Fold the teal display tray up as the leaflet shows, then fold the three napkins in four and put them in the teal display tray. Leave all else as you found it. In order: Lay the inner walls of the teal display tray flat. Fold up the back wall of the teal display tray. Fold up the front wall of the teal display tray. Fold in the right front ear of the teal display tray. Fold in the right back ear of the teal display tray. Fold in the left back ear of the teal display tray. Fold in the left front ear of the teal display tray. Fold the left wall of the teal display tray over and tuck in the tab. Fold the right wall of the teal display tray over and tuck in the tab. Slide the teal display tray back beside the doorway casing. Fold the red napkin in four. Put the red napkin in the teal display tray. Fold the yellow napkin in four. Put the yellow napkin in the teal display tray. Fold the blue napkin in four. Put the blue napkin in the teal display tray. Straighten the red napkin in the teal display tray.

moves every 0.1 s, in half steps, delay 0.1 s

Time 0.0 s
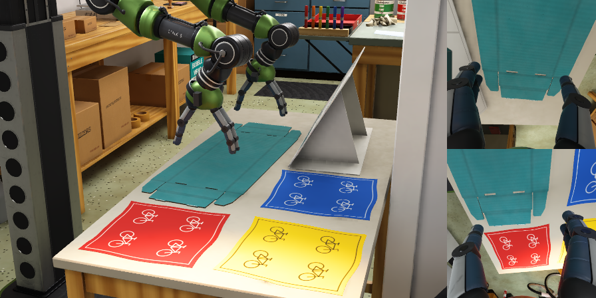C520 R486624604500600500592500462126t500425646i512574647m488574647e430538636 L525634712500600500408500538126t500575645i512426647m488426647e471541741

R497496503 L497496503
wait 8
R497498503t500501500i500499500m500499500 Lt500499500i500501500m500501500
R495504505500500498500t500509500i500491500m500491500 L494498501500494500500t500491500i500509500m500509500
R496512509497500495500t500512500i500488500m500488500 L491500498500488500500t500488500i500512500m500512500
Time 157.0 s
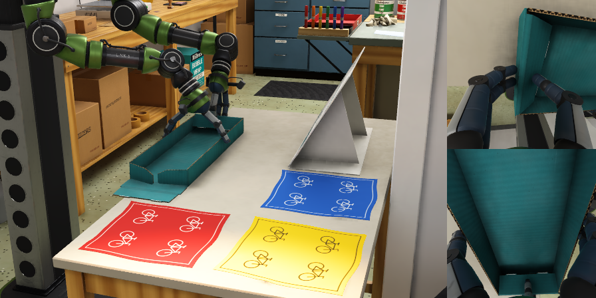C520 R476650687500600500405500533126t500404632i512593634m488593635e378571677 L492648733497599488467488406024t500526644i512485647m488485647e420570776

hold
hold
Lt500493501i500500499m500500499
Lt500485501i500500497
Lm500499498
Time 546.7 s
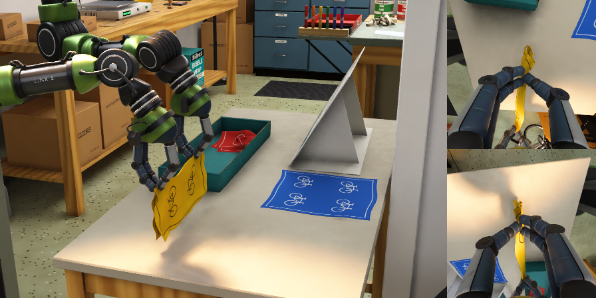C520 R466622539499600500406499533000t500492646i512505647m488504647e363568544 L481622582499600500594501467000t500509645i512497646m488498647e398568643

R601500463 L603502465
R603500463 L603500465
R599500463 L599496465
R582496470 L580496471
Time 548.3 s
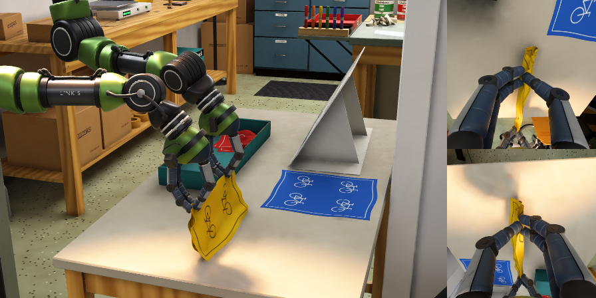C520 R479632535509600498404509525000t500492646i512505647m488504647e369568544 L494632578509600497594491467000t500509645i512497646m488498647e403567639

R435514522498496490500 L433514523496500491500
R435514524498496490500 L433514523496500491500
R435516522496498491500 L433514523496500491500
R437522522495498487500 L435520522496500489500
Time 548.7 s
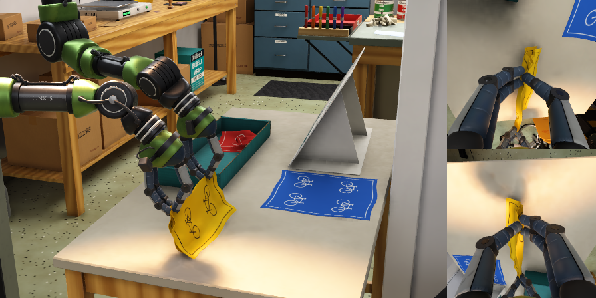C520 R469634538514599497404514523000t500492646i512505647m488504647e359568544 L484634581514599495593485467000t500509645i512497646m488498647e395568645

R439528522495500485500 L439528524493500485500
R441534521496500480500 L441536523492500481500
R441536523496500478500 L445538522492500481500
R443538523496500478500 L445538520492500479500
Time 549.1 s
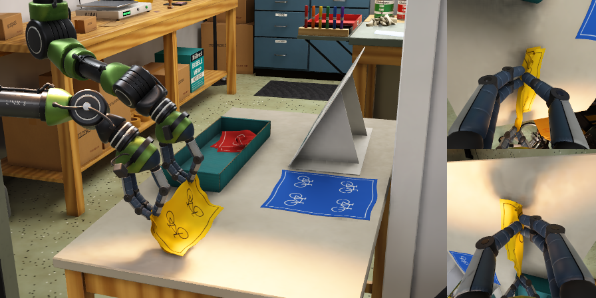C520 R458639542524597494406525523000t500492646i512505647m488504647e343568543 L473639585524597492591475468000t500509645i512497646m488498647e384568656

R443538523494500479500 L447538520492500479500
R445540520494500479500 L445538520492500479500
R443540521494500481500 L445536520492500481500
R443538521496502480500 L445534520492500481500
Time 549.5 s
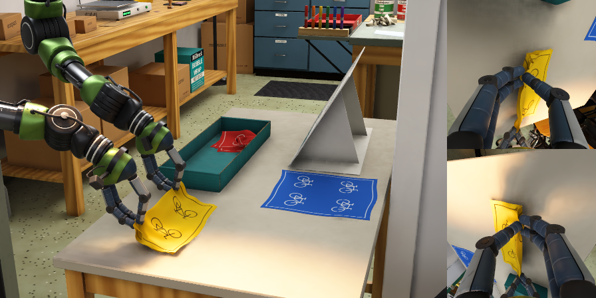C520 R448646545536593491410537522000t500492646i512505647m488504647e333566540 L464646589535593488588463470000t500509645i512497646m488498647e380566664

R443534521497504482500 L446530518493500483500
R452526517497504484500 L454524515493502485500
R468514514498504488500 L464518513496502489500
R481508508499502492500 L479510508
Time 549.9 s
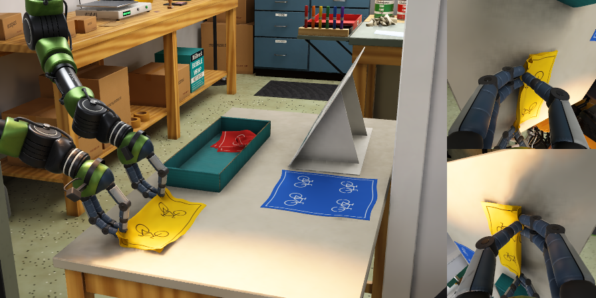C520 R439651548545589488414546522000t500492646i512505647m488504647e330565535 L455651591544588485583453471000t500509645i512497646m488498647e380565670

R493502503
hold
hold
hold
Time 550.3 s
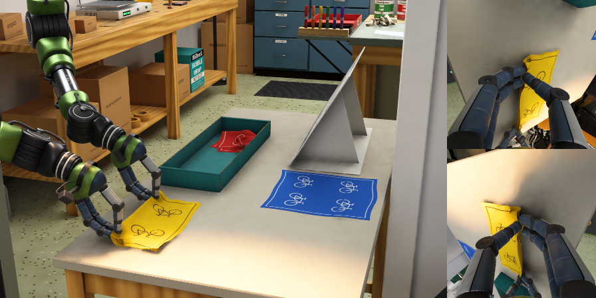C520 R438652549547587487416549523000t500492646i512505647m488504647e329565535 L453652592546587484582451471000t500509645i512497646m488498647e380565671

hold
R496500501501502506500 L496500501501498506500m500506497
R494502501504502511500t500502498i500500499m500499499 L492500501504498511500t500499498i500498499m500500498
R492502501505502515500t500491499i500511499m500511499 L490502502505500515500t500509500i500487500m500488500
R490502502505502517500t500484499i500518499m500519499 L491502504507500517500t500515500i500481500m500480500
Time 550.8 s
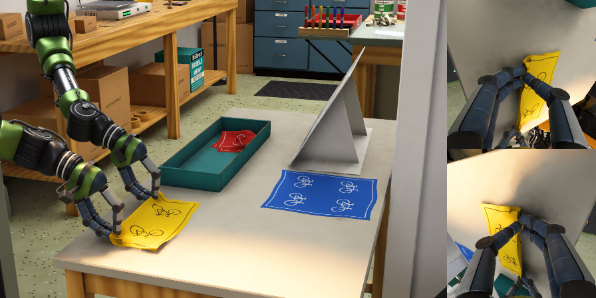C520 R437652549542590488413544524000t500491645i512506646m488505647e329565535 L452652592541590486585456471000t500510644i512494646m488496646e380565671

R492500501505502517500t500483500i500518500m500519500 L493502503507500517500t500515501i500482501m500480501
R496498501506500519500t500489500 L496498501507500517500m500487500
R500496500506500519500 L498496500506500519500
R500496502506500519500t500499500 L500496500506500519500
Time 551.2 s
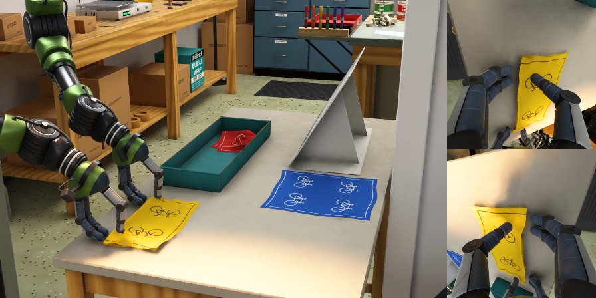C520 R436653549533594490410535526031t500475645i512523646m488523647e329565536 L451652593533594489588465469030t500524645i512477647m488477647e379565670

R496496503506500521500 L496498503508500523500
R491498506507500525500 L491500504508500523500
R483500507506500523500 L483500505508500521500
R479500510505500517500 L477500508505500517500
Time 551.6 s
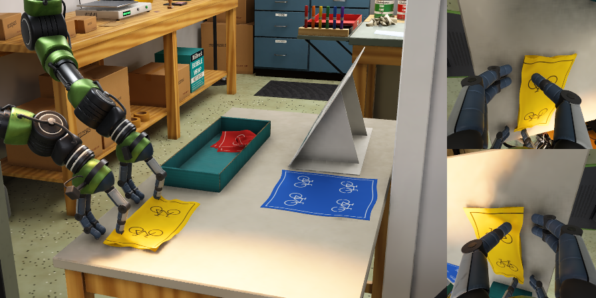C520 R435652550521598494406521527032t500475645i512524646m488524647e331565538 L450652593520598493592478468032t500525645i512476647m488476647e379566668

R476500511504500511500 L476498511504500511500
R472496511 L474496513503500507500
R472490511501500506500 L474492513503500506500
R474484511501500506500 L476486511501500506500
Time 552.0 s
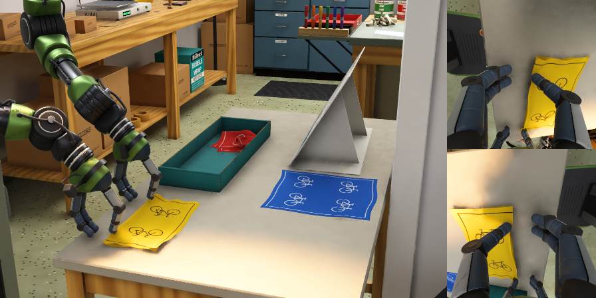C520 R430652552514599496405514527032t500475645i512524646m488524647e330565537 L446652595513599496594486468032t500525645i512476647m488476647e378565669

R478472510503502507500 L479474510501500508500
R481460508504506509500 L481462508504500509500
R483452507504508511500 L485452507504500509500
R485454505504508511500 L485450505504502509500
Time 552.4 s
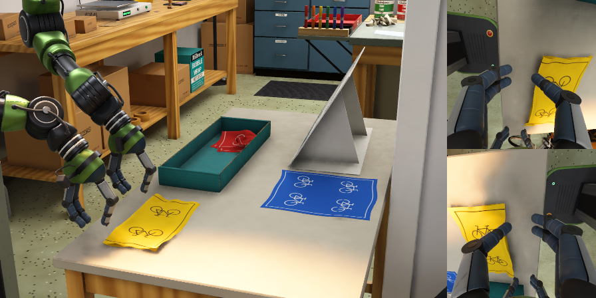C520 R427646553509600497405509530032t500475645i512524646m488524647e327564536 L442646597508600497594491467032t500525645i512476647m488476647e376564672

R489466504501506508500 L489464504503502507500
R494482501501504504500 L492482501
L496494501500500502500
hold
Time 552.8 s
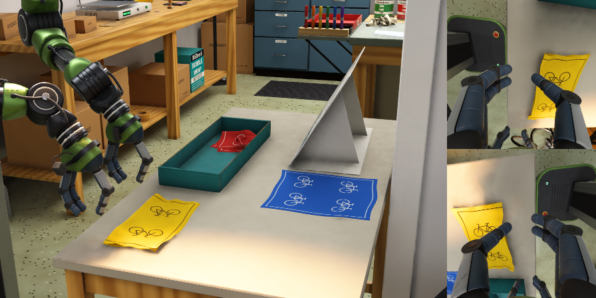C520 R425642553505600498406505533032t500475645i512524646m488524647e327564535 L441642597505600498594495467032t500525645i512476647m488476647e375564673

R500500500
L500500500
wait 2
R500500500 L502502500
hold
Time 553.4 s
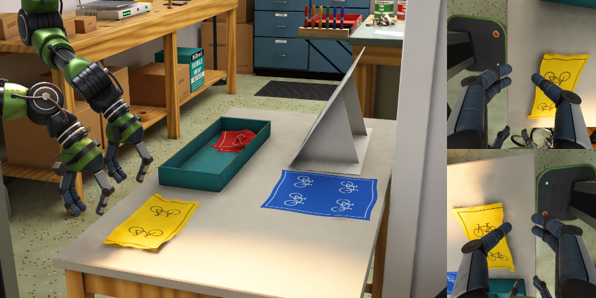C520 R425642553505600498406505533032t500475645i512524646m488524647e327564535 L441642597505600498594495467032t500525645i512476647m488476647e375564673

hold
hold
hold
R501496496500506500500 L500498500500496500500
R506494489502514498500 L500496498500494500500
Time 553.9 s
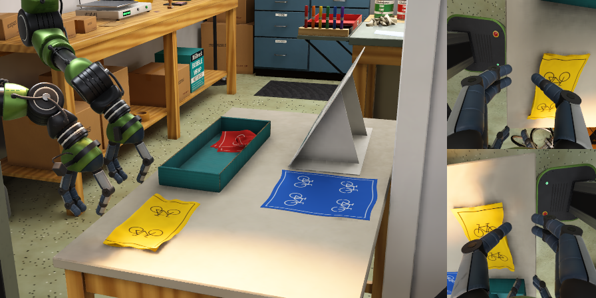C520 R425642553505600498406505534032t500475645i512524646m488524647e327564535 L441642597505600498594495467032t500525645i512476647m488476647e375564673

R510488480501528496500 L501494494500490500500
R513484473501538494500 L502494491500488502500
R515480469501544494500 L504494491500486502500
R516478466501546494500 L502494491500484502500
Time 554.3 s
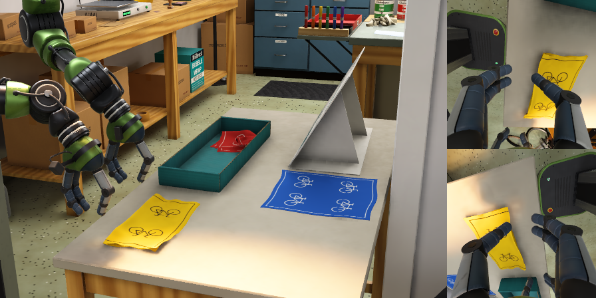C520 R427640550507600498413507548032t500475645i512524646m488524647e327564536 L441641596505600498596495472032t500525645i512476647m488476647e376564672

R516478466501546494500 L502494491500484500500
R516478466501548494500 L504494491500484500500
R516478466501548494500 L504492491500484502500
R516478465501546494500 L504492491500484502500
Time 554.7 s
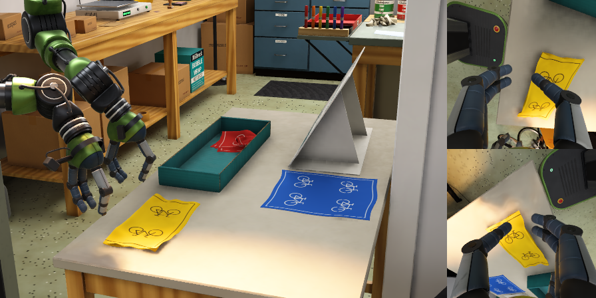C520 R431636543511599497432510573032t500475645i512524646m488524647e331565538 L442640594504600499598496483032t500525645i512476647m488476647e379565669

R516478466501546494500 L502492491500484502500
R516478466503546493500 L502492491500484502500
R519484470504548491500 L503492493500484502500
R521490472504546489500 L503492493500484500500
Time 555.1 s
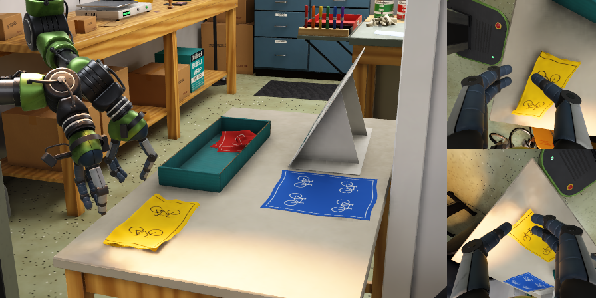C520 R434632537514599496456510589032t500475645i512524646m488524647e334566540 L443639593503600499600497492032t500525645i512476647m488476647e380566667

R522494476504546487500 L505494493500484500500
R520496476506546487500 L504494491500486502500
R520494476506544487500 L504494491500486502500
R520494476506544487500 L502492491500484502500
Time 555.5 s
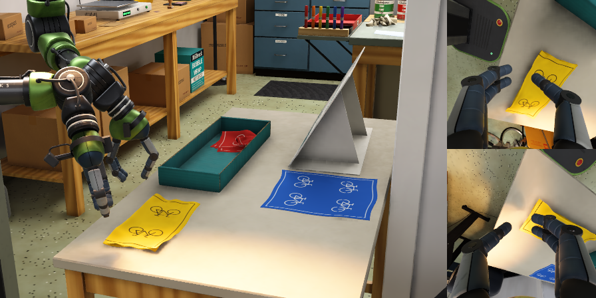C520 R438632534519598494479510597032t500475645i512524646m488524647e338567542 L444638591502600499600498500032t500525645i512476647m488476647e382566665

R522494476506544487500 L502492489500484500500
R522496476506546487500 L502492489500484500500
R522496476506546487500 L502492491500484502500
R522496476505546485500 L502494491500484502500
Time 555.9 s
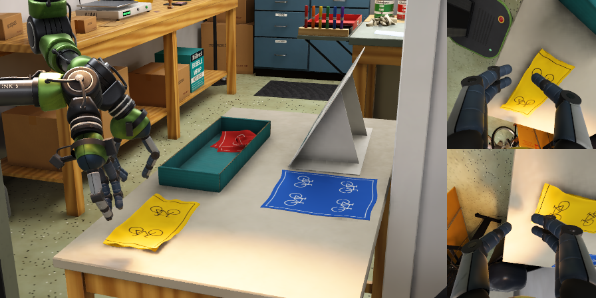C520 R442631529525596492506506600032t500475645i512524646m488524647e343568543 L445637590502600500599498510032t500525645i512476647m488476647e383567663

R520496476506544487500 L502494491500484502500
R520494476506544487500 L502494489500484500500
R517494481508544488500 L501494492500484502500
R513496483510544488500 L502492489500484502500
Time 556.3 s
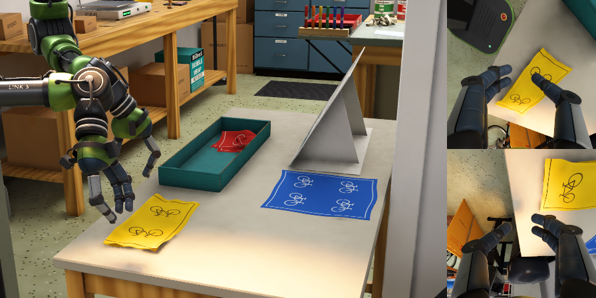C520 R446630525531594488533501594032t500475645i512524646m488524647e348568544 L445636588501600500598499519032t500525645i512476647m488476647e385568660

R512498486514544487500 L502494491500484502500
R510498488514544489500 L502494491500484500500
R510498488516544489500 L501498492500484500500
R510496488514544489500 L502500491500484500500
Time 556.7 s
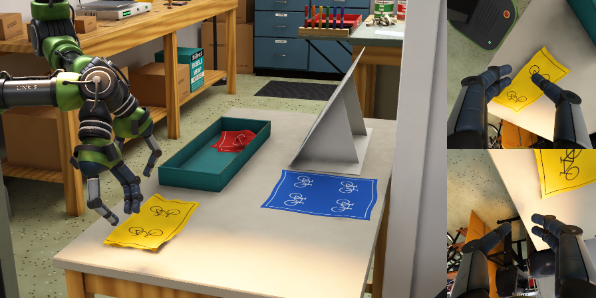C520 R448630522534593487556491582032t500475645i512524646m488524647e353569544 L446635587500600500596500529032t500525645i512476647m488476647e387568657

R510498488514544489500 L502504491500484500500
R508498486514544489500 L502504491500484500500
R508500486516542489500 L501504492500484500500
R508500486516542489500 L501504492500486500500
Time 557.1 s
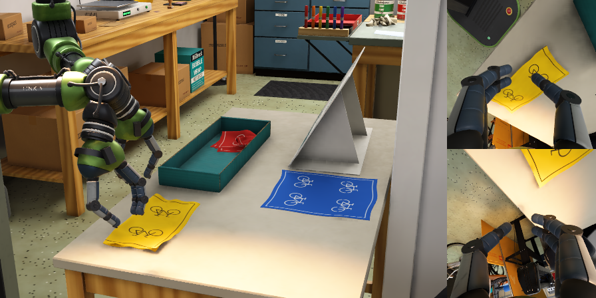C520 R450630520537592486575480563032t500475645i512524646m488524647e357569544 L447636585500600500593500538032t500525645i512476647m488476647e389568654

R508500488516544489500 L501506492500486500500
R508500488516544489500 L500506490500486500500
R508500488514544489500 L502506489500484500500
R510498486514544489500 L502504489500484500500
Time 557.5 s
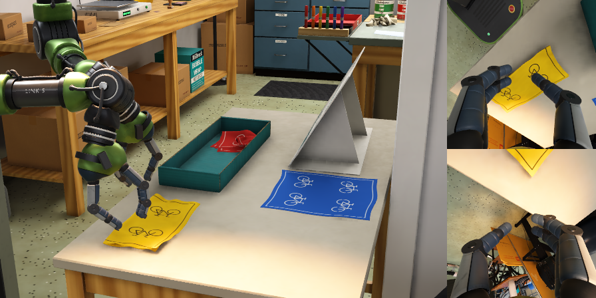C520 R452630517539591485588468537032t500475645i512524646m488524647e360568543 L447637583500600500588500547032t500525645i512476647m488476647e391569650

R510500488516544489500 L502506491500484500500
R509500492517542491500 L502506491500484500500
R509502496517542493500 L502506491500484500500
R510502498517542495500 L501506492500484500500
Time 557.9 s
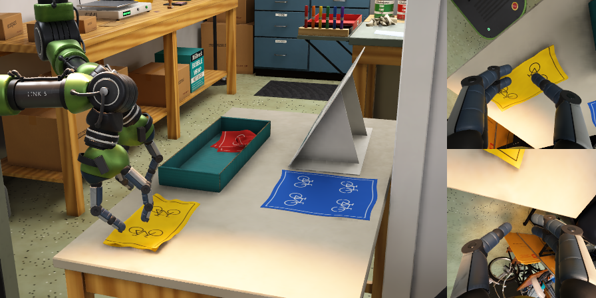C520 R454630516540590483591462513032t500475645i512524646m488524647e362568543 L448638581500600500584500554032t500525645i512476647m488476647e392569647

R510502500519544494500 L501504492500484500500
R509504502520544496500 L501504492500484500500
R508502501519544494500 L502504491500484500500
R509502502519542494500 L502504491500484500500
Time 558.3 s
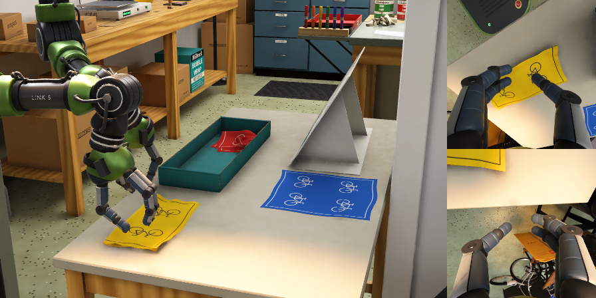C520 R456631515538591483589459481032t500475645i512524646m488524647e367568541 L448639580500600500578500563032t500525645i512476647m488476647e394568644

R506502501519542494500 L502504489498484500500
R506504501520542496500 L500504490498484500500
R507504503520544496500 L501506492500484500500
R509502502519544494500 L501506492500484500500
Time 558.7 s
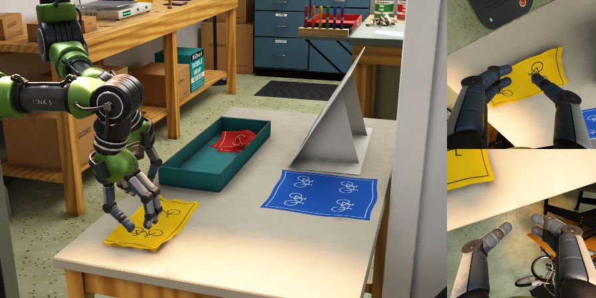C520 R457632516536592484580461455032t500475645i512524646m488524647e368567540 L449640578500600499571501570032t500525645i512476647m488476647e396568641

R509502502519544494500 L502506491500484500500
R509502502519542494500 L502506491500486502500
R507502505520542498500 L502506491500484500500
R505504507521540502500 L502506491500484500500
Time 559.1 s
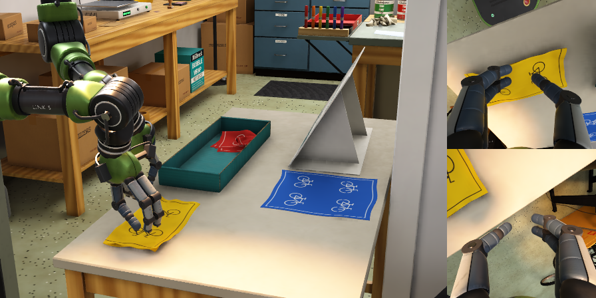C520 R459633516534593485564466431032t500475645i512524646m488524647e369567539 L449641576500600499564501576032t500525645i512476647m488476647e398568637

R502504510522540508500 L502506491500484500500
R500504512524540510500 L502506491500484500500
R501502514525540512500 L502504491500484500500
R501504514525540512500 L501506492500484500500
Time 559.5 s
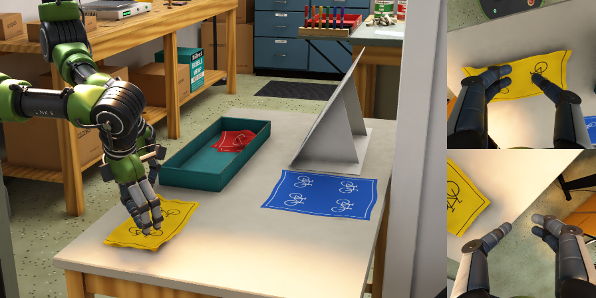C520 R459634518526596491547479414032t500475645i512524646m488524647e372567538 L450643574500600500557501582032t500525645i512476647m488476647e399567634

R500504512523540512500 L501506492498484500500
R500504512522540510500 L501506492498484500500
R500504512522540510500 L501504492500484500500
R499504514522540510500 L501506492500484500500
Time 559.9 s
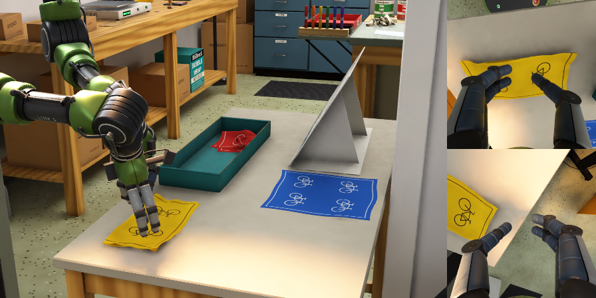C520 R460634520519598498528492404032t500475645i512524646m488524647e374566536 L450644573500600499549501587032t500525645i512476647m488476647e401567632

R497504517523540512500 L502504491500484500500
R496506521523540512500 L502504491500484500500
R497506527521540512500 L502504491500484500500
R495506529521540512500 L502504491500484500500
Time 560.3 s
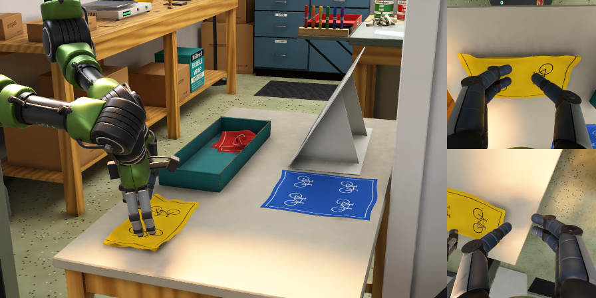C520 R459636523512599507504507400032t500475645i512524646m488524647e375566535 L451645571500600499541501591032t500525645i512476647m488476647e403566629

R495506529519540513500 L502504491498484500500
R495506527518540511500 L501504494500486500500
R494504523516532509500 L501504494500488500500
R495504517514524508500 L501502496500492500500
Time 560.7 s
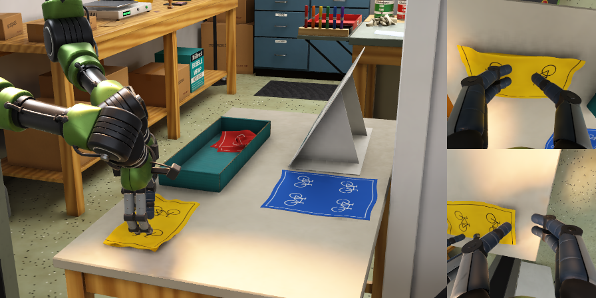C520 R458637528507598517478518404032t500475645i512524646m488524647e373566536 L452646569500600499532501595032t500525645i512476647m488476647e405565625

R498502511507514505500 L500502498
R499500504
hold
hold
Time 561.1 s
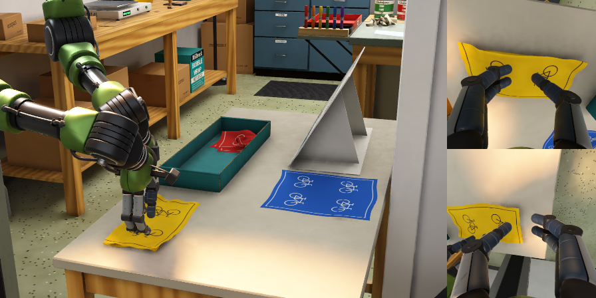C520 R458637529506598520471521406032t500475645i512524646m488524647e373566536 L452646569500600499530501595032t500525645i512476647m488476647e405564624

hold
hold
R498498502 L496498503500498500500
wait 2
R498498502
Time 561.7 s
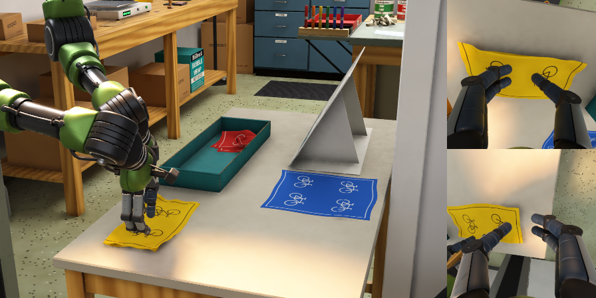C520 R458637529506598520471521406032t500475645i512524646m488524647e373566536 L451646569500600499529501596032t500525645i512476647m488476647e405565625

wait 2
R498498502 L498504500
L498510500
L498518500
L498526502
L498532502
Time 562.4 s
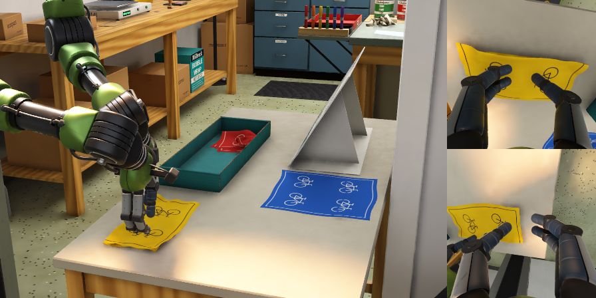C520 R458637529506598520471521406032t500475645i512524646m488524647e373567536 L451648569500600499529501596032t500525645i512476647m488476647e405564624

L498534502
L498528502
L498520502
L500510502
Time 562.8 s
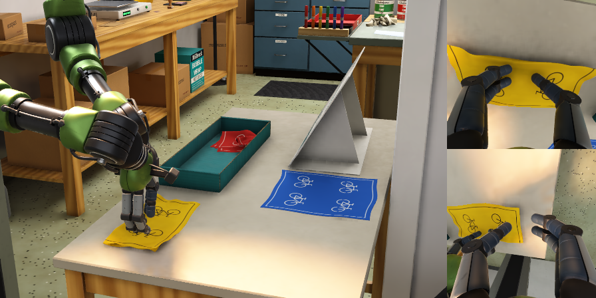C520 R458637529506598520471521406032t500475645i512524646m488524647e373567536 L451653569500600499529501596032t500525645i512476647m488476647e407564622

L500504502
hold
hold
hold
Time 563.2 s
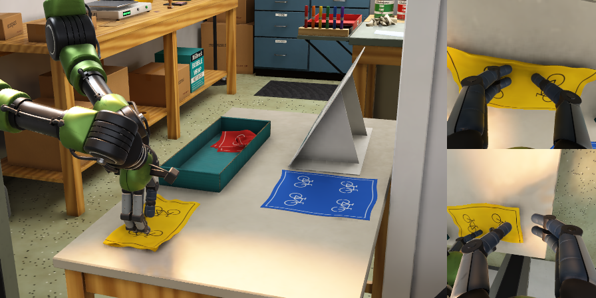C520 R458637530506598520471521406032t500475645i512524646m488524647e373566536 L451654569500600499529501596031t500525645i512476647m488476647e407563621

Lt500496500i500505500m500505500
hold
Lt500496500i500505500
Lt500496500i500505500m500505500
Lt500496500i500505500m500505500
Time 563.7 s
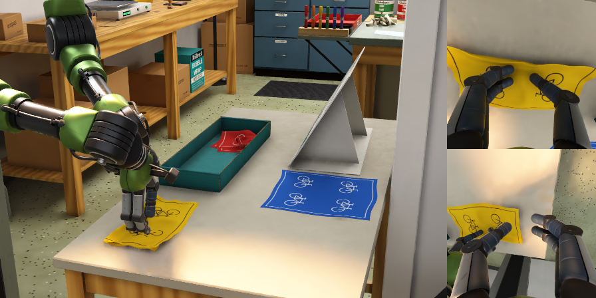C520 R458637529506598520471521406032t500475645i512524646m488524647e373566536 L451654569500600499529501596024t500522645i512480647m488480647e407563621

Lt500496500i500505500m500505500
Lt500496500i500505500m500505500
Lt500496500i500505500m500505500
Lt500496500i500505500m500505500
